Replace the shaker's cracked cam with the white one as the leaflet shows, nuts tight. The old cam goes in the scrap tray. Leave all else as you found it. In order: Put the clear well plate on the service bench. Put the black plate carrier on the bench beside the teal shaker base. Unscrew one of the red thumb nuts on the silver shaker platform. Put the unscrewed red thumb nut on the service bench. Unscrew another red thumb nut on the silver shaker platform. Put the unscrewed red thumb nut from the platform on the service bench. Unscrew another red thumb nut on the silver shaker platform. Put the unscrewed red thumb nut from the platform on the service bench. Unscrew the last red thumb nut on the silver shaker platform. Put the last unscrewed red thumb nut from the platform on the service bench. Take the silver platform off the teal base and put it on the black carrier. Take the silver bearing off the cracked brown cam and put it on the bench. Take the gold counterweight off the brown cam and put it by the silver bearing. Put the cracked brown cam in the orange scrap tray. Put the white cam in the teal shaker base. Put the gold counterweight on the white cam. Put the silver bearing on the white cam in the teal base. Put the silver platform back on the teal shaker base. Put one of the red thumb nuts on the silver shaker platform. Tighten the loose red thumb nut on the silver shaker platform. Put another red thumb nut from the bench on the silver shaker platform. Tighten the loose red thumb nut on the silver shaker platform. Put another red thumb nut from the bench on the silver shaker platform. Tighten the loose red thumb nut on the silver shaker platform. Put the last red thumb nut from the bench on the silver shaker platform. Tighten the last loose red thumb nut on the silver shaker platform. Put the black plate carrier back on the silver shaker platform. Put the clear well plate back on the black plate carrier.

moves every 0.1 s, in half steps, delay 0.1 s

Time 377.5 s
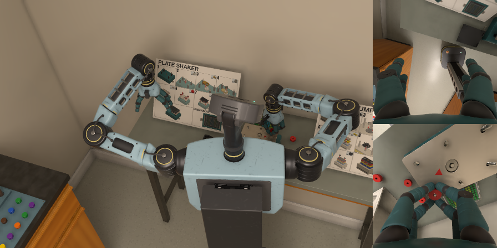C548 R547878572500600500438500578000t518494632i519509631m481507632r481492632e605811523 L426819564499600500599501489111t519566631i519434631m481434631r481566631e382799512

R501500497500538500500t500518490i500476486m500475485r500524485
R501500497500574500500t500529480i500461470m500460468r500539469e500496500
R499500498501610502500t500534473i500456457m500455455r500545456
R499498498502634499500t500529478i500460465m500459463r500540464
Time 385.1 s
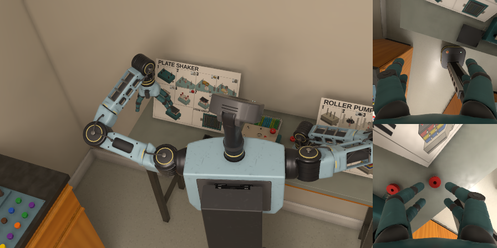C548 R571896532500600499532499405038t519473631i519527631m481527631r481473631e627816488 L426819564499600500599501489111t519566631i519434631m481434631r481566631e382799512

R501520497
R501510497
hold
hold
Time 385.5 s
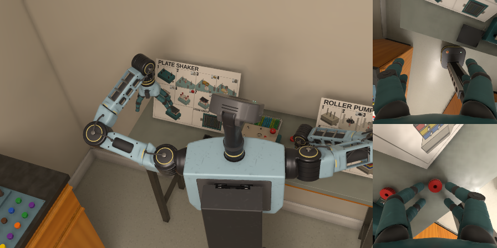C548 R571899532500600499532499405038t519473631i519527631m481527631r481473631e627817489 L426819564499600500599501489111t519566631i519434631m481434631r481566631e382799512

hold
Rt500506500i500494500m500494500r500506500
Rt500503500i500498500m500498500r500503500
Rt500505498i500493498m500493498r500508498
Rt500506500i500495500m500495500r500505500
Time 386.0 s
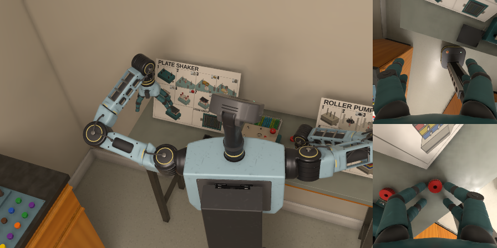C548 R571899532500600499532499405032t519476631i519524631m481524631r481476631e627817489 L426819564499600500599501489111t519566631i519434631m481434631r481566631e382799512

Rt500505500r500505500
Ri500497501m500497501r500504501
Rt500499500i500501500m500496500r500504500
Rt500502499i500498499m500498499r500502499
Rt500505499i500493498m500495498r500505498
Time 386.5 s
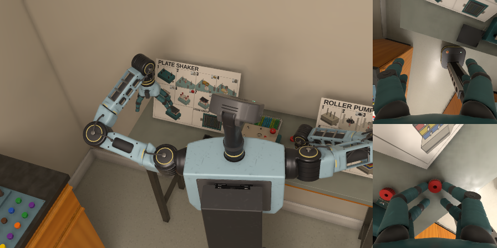C548 R571899532500600499532499405025t519480631i519521631m481518631r481483631e627817489 L426819564499600500599501489111t519566631i519434631m481434631r481566631e382799512

hold
Rm500496499
Ri500493498
hold
R499494498r500501500
R499486498
R499476498
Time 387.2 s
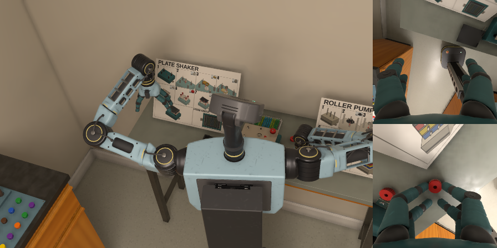C548 R571899532500600499532499405022t519481631i519520631m481513629r481487629e627817489 L426819564499600500599501489111t519566631i519434631m481434631r481566631e382799512

R501468497
R501470497
hold
hold
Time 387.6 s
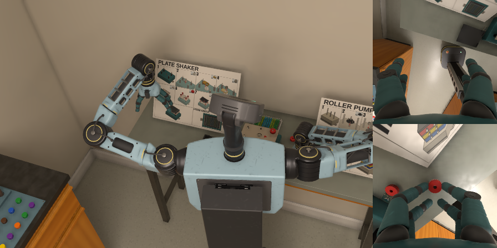C548 R571894532500600500532500405022t519481631i519520631m481513629r481488629e627816488 L426819564499600500599501489111t519566631i519434631m481434631r481566631e382799512

hold
hold
R493494503500488500500
R484486508500476500500
R470472517500452500500e490492536
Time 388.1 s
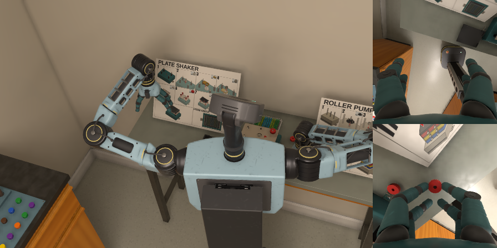C548 R571893532500600499534499406022t519481631i519520631m481513629r481488629e627816488 L426819564499600500599501489111t519566631i519434631m481434631r481566631e382799512

R457462525499432498500e484488554
R447452532499414498500
R442448537499406498500
R440446537500404500500
